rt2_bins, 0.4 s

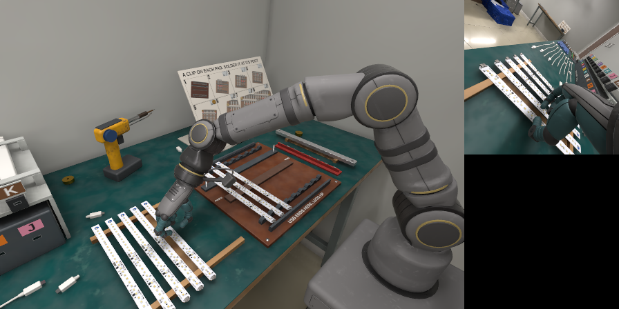R 416 348 22, 0 0 -100, -1 100 0, 10, tips 14 23 91, 14 55 92, 6 37 62. Base. Camera 61 520 450, 62 -59 -52, -68 -74 2

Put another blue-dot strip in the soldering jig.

0 129 128 116 128 128 128 223 128 128 128 128 128 128 128 128 128 128 128 128
